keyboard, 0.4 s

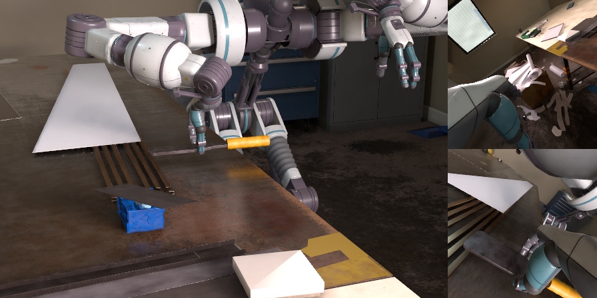R -76 639 2063, 0 100 1, -20 -1 98, 48, tips 21 23 153, 30 92 154, 5 89 154. L 480 447 2080, 0 100 0, -34 0 94, 119, tips 21 14 152, 30 -130 154, 6 -130 154. Camera 1469, 0 30 95, 100 0 0

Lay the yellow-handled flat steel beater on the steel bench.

R> d17 r2 s31 e10 x15
